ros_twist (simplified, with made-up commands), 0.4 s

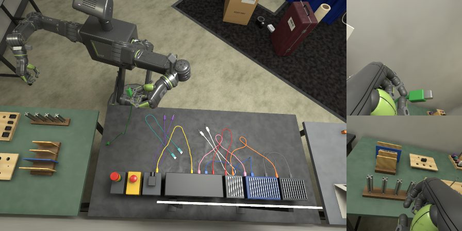R 361 -347 230, 4 38 -93, 100 -7 1, 4, tips 17 33 106, 18 61 108, 6 44 74, -10 40 66, -21 39 59. L 488 345 622, 32 -93 -19, -95 -32 -1, 0, tips 13 -39 106, 19 -51 108, 7 -45 63, -10 -43 56, -22 -42 51. Base. Camera 779 559 1258, -40 -6 -92, -28 96 6

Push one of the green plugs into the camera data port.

right_twist: {linear: {x: 0.000, y: 0.000, z: 0.000}, angular: {x: 0.00, y: 0.00, z: 0.00}}
right_gripper: {position: 0.004}
right_thumb: {thumb_x: 0.000, thumb_y: 0.000, thumb_z: 0.000}
right_index: {index_x: 0.000, index_y: 0.000, index_z: 0.000}
right_middle: {middle_x: 0.000, middle_y: 0.000, middle_z: 0.000}
right_ring: {ring_x: 0.000, ring_y: 0.000, ring_z: 0.000}
right_little: {little_x: 0.000, little_y: 0.000, little_z: 0.000}
left_twist: {linear: {x: -0.045, y: 0.089, z: 0.002}, angular: {x: -0.13, y: -0.04, z: -0.22}}
left_gripper: {position: 0.000}
left_thumb: {thumb_x: -0.002, thumb_y: 0.013, thumb_z: 0.007}
left_index: {index_x: -0.003, index_y: -0.010, index_z: 0.008}
left_middle: {middle_x: 0.000, middle_y: 0.000, middle_z: 0.000}
left_ring: {ring_x: 0.000, ring_y: 0.000, ring_z: 0.000}
left_little: {little_x: 0.000, little_y: 0.000, little_z: 0.000}
cmd_vel: {linear: {x: 0.000, y: 0.000}, angular: {z: 0.000}}
